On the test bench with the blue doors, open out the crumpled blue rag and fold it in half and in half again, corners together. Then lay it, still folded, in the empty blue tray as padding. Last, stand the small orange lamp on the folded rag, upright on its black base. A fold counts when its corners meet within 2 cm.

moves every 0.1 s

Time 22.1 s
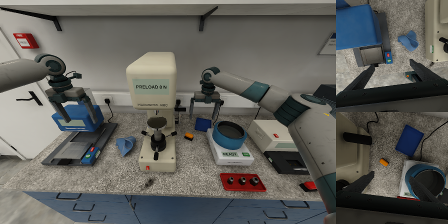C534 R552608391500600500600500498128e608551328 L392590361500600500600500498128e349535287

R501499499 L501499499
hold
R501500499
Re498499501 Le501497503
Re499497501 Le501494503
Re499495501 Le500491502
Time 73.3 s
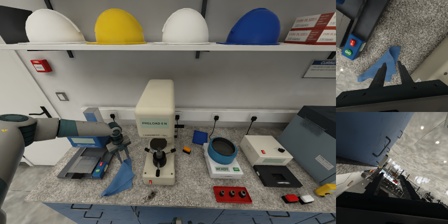C534 R476715281404527502511547413060e596658227 L425676363503600495578501563040e371564317

L505481458509538503500
L507486456505539502500e485487487
L508490455502540501500e488491489
L508492454500541500500e487499487
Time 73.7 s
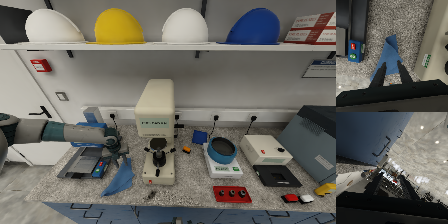C534 R476715281404527502511548413060e596658227 L427672349500600501597500525040e366560312

L509493454500541500500e485504485
L508494453499541500500
L507495463500532500500
hold
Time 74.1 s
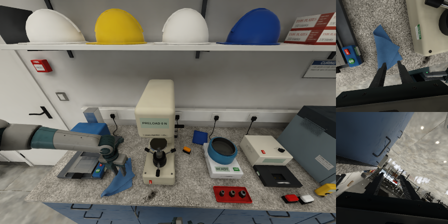C534 R476715281404527502511547413060e596658227 L429670336500600501599500484040e361560308

L503498489
L502499496499503500500
hold
hold
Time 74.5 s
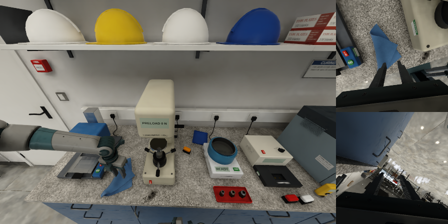C534 R476715281404527502511547413060e596658227 L430670335501600501598500480040e361560307

hold
L508519497501512503460
L515538496502523506500e525527523
L520554495502531508500e533540528
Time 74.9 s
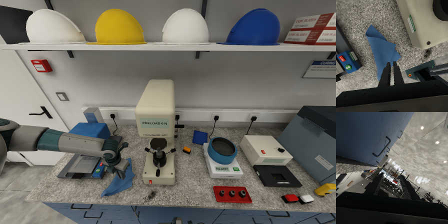C534 R476715281404527502511548413060e596658227 L432677335497600502594503467000e364563311

L520556496503530507500
L515553497502522505500
L510547497
L505533498
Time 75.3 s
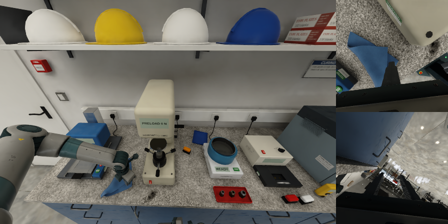C534 R476715281404527502511547413060e595658227 L436694334492600504584509446000e373576317

hold
hold
hold
hold
hold
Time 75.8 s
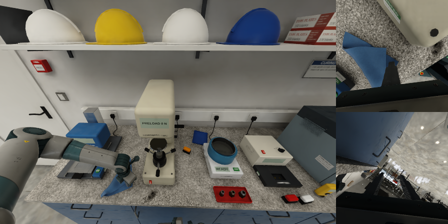C534 R476715281404527502511547413060e596658227 L437697334493600505583509445000e375579317

L500501499
L500503499
L500505499
L501506499
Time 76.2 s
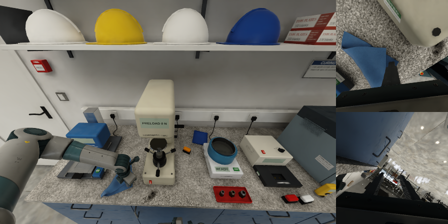C534 R476715281404527502511547413060e596658227 L437698334493600505583509445000e375580317

L501507499
L501499499
hold
hold
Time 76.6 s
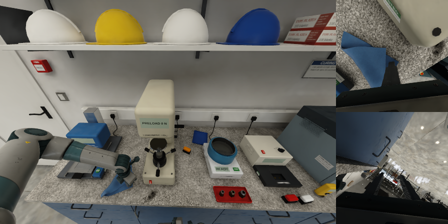C534 R476715281404527502511547413060e596658227 L437698334493600505583509445000e375580318

L500499499
hold
hold
L500499499501500500540
L500498499501500500540
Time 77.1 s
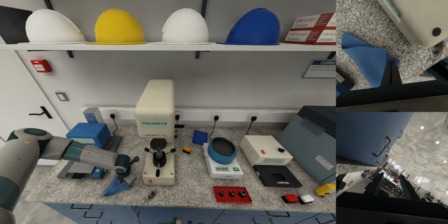C534 R476715281404527502511547413060e596658227 L437698334493600505583509445018e375580317

L501498499500500500540
L501498499500500500540
L501499499500500500540
L501499498500500500540
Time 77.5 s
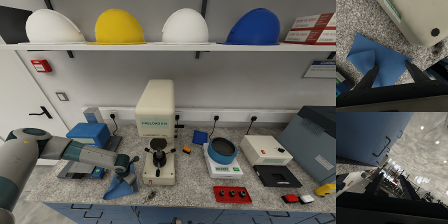C534 R476715281404527502511547413060e596658227 L437697334493600505583509445094e374580317

L500500498500500501527
L500501498
hold
hold
hold
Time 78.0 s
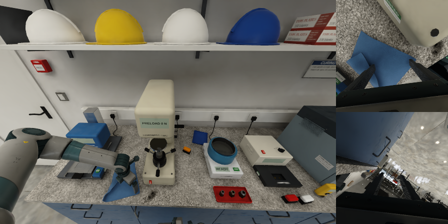C534 R476715281404527502511547413060e596658227 L437697334493600505583508446125e374579317

L498481499
L493462500500499500500
L480452504498494497500e470465482
L469455507496488493500e462464472
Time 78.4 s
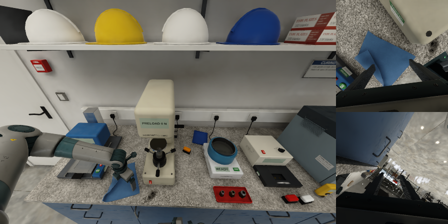C534 R476715281404527502511547413060e595658227 L434689334493600504584508447125e370574315

L471470506496488493500
L482483504
hold
hold
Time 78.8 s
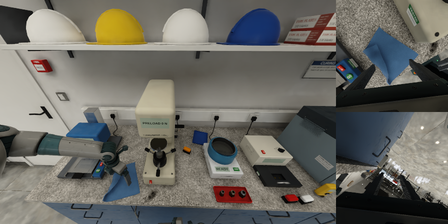C534 R476715281404527502511547413060e596658227 L427681336500600500590500456125e362568308

hold
hold
L500507513501490503460
L499515526502479505460
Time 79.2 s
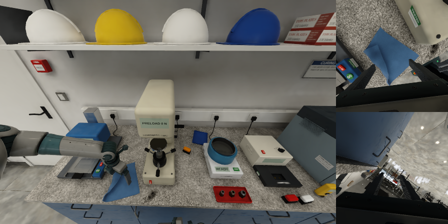C534 R476715281404527502511548413060e596658227 L427682338498600501592502460107e362568309

L499523534502473507460
L500526533502474506460
L500530524502481505460
L500532513501489503460
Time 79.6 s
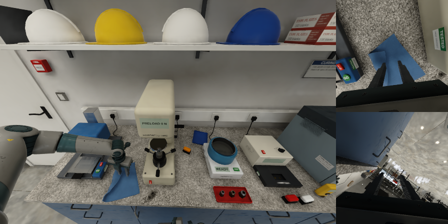C534 R476715281404527502511547413060e596658227 L427690347492600500598508483043e370574314

L500528505501496501460e513517507
L501521501501499500486
hold
L501505499
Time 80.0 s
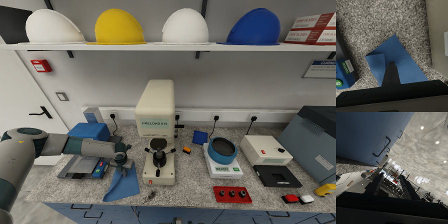C534 R476715281404527502511547413060e596658227 L427698349491600501599509487000e373578316

hold
hold
L497499500500500500540
L493499500500500500540
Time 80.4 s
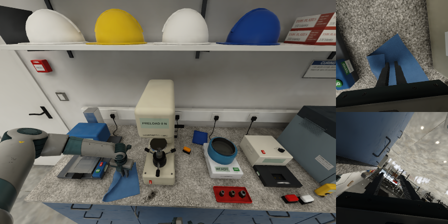C534 R476715281404527502511547413060e596658227 L426698349491600501599509487034e373579316

L490499501500500500540
L489499500500500500540
L488499500500500500540
L488500500500500501535
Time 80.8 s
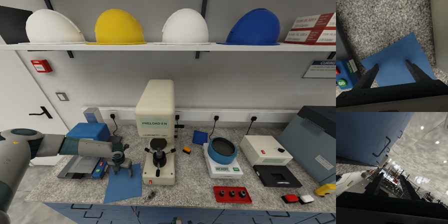C534 R476715281404527502511548413060e596658227 L423697349492600501599508487099e371578315

L488500500
L488500500
L490500500
hold
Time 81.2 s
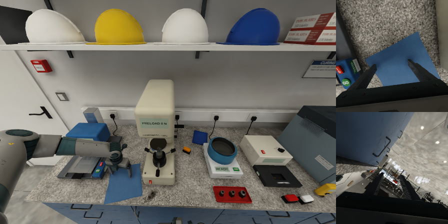C534 R476715281404527502511547413060e595658227 L420697350492600501599508487115e369577313

hold
hold
hold
L499479498500500501463
L499461496500502501500e491476497
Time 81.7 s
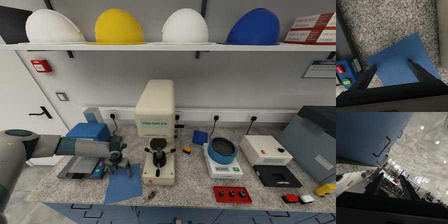C534 R476715281404527502511547413060e595658227 L419696350492600501599508487098e368577313

L500454495500511500500e488470495
L501461492499522499500
L501472490498532498500
L501478490498537497500
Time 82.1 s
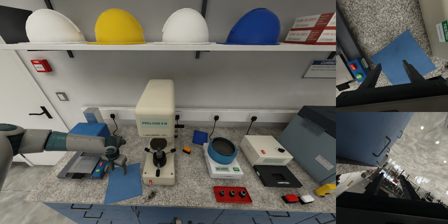C534 R476715281404527502511547413060e596658227 L419683348493600502595507469078e364568310

L501480490498539497500
L502481488498539497500e491484492
L502481488498539497500e490484491
L502482488498538497500e489494488
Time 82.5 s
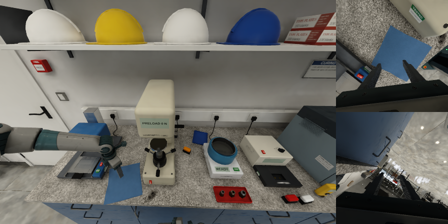C534 R476715281404527502511547413060e596658227 L419678345497600502574503433078e361563307

L502486491498528498500e490500489
Le494503493
hold
hold
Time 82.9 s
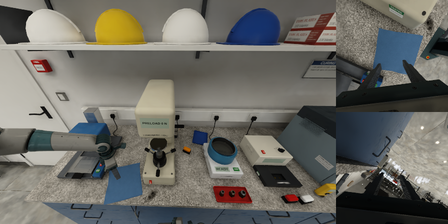C534 R476715281404527502511547413060e596658227 L420675343499600501556501417078e358563304

hold
hold
L510516496500512499497
L518532493500524499500
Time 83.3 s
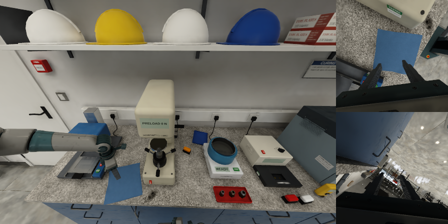C534 R476715281404527502511548413060e596658227 L421677343500600500551500414075e358564305

L523545491500529499500
L522547492500526500500e525526522
L514543494500517500500e521523517
L508537496
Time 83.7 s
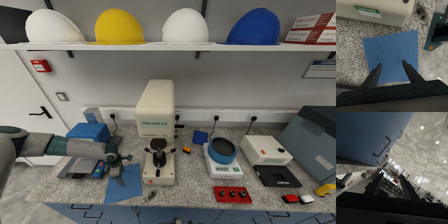C534 R476715281404527502511547413060e596658227 L427691340500600500527500404075e365571310

L503529498
L501521498
L501512499
hold
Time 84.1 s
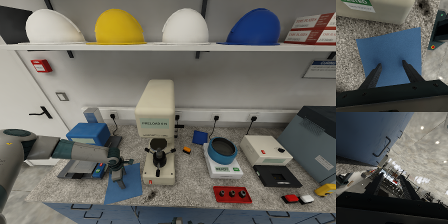C534 R476715281404527502511547413060e596658227 L427698340500600500525500403075e368576312

hold
hold
L501501499500501500497
hold
L501501499500500500497
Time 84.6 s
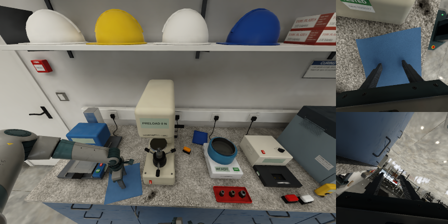C534 R476715281404527502511547413060e596658227 L427698340500600500525500403073e368576312

L501502499
L501502499500500500497
hold
L500502499500500500497
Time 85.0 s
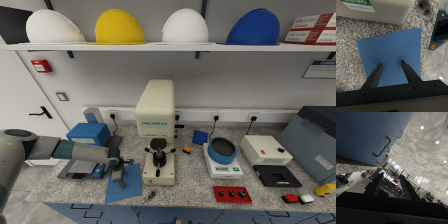C534 R476715281404527502511548413060e595658227 L427698341500600500525500403067e368577312

hold
L500502499500500500497
hold
L500502498500500500497
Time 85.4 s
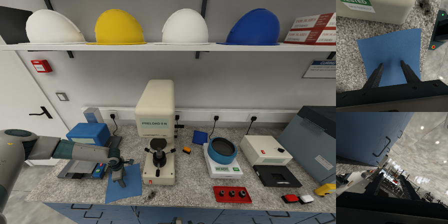C534 R476715281404527502511548413060e595658227 L427698341500600500525500403062e368577312

hold
L500502498500500500497
hold
L500502498500500500497
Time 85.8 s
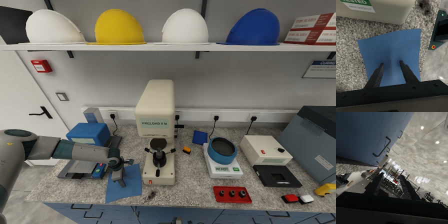C534 R476715281404527502511548413060e595658227 L427698341500600500525500403057e368577312

hold
L500503498500500500497
hold
L500502499500500500497
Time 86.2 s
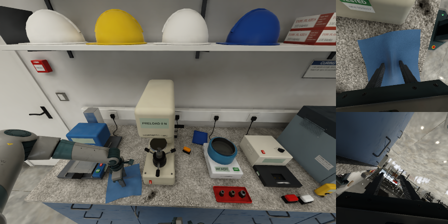C534 R476715281404527502511548413060e595658227 L427698341500600500525500403052e368577312

hold
hold
hold
L500502498500500500493
hold
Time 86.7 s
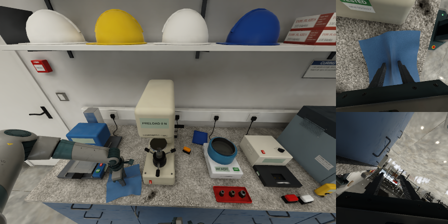C534 R476715281404527502511547413060e595658227 L427698341500600500525500403043e368577312

L500503498500500500493
hold
L500502498500500500493
hold
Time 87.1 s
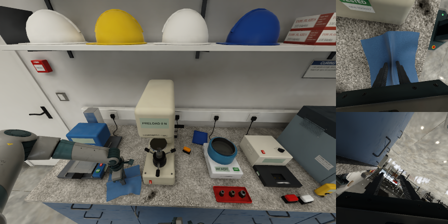C534 R476715281404527502511548413060e595658227 L427698341500600500524500403030e368577312

L500502498500500500493
hold
L500503499499500500493
hold
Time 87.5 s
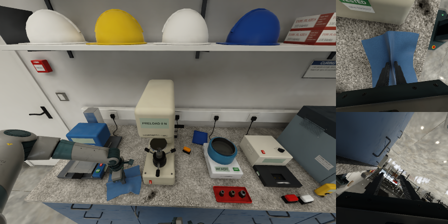C534 R476715281404527502511548413060e595658227 L427698341501600500524500403017e368577312

L500502499500500500493
hold
L500502498500500500496
hold
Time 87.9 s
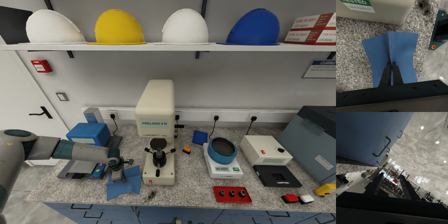C534 R476715281404527502511548413060e595658227 L427698341501600500524500403007e368577312

L500503498500500500497
hold
L500502498
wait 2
L500502498500499500504
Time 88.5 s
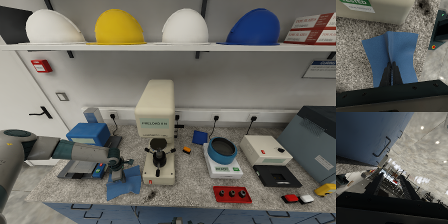C534 R476715281404527502511548413060e595658227 L427698341501600500524500403005e367577312

hold
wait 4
L501484496497501500490
L501469492495502500500
L502455490494503500500
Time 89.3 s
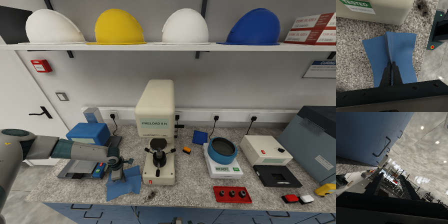C534 R476715281404527502511547413060e596658227 L427695340501600499524498403005e367575311

L502449488493504500500
L502446487492504499500e492467497
L503447484491505499500
L505454473485508498500
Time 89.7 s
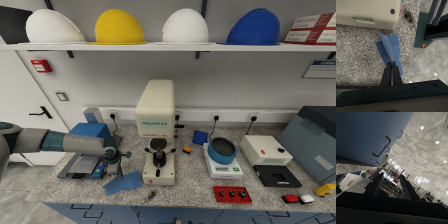C534 R476715281404527502511548413060e596658227 L427679336501600491520491402005e363565310

L508463460478511498500
L510474447472514497500
L511483439469515497500
L510490436473513497500e512509511
